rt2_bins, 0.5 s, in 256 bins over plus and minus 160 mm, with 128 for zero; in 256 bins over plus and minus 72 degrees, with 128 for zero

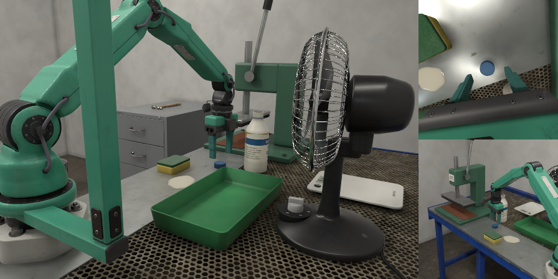R 552 -82 751, 0 0 -100, 99 -17 0, 70. Camera -295 -558 1035, 83 51 -24, 53 -85 1

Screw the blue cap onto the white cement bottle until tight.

0 128 128 107 128 128 128 93
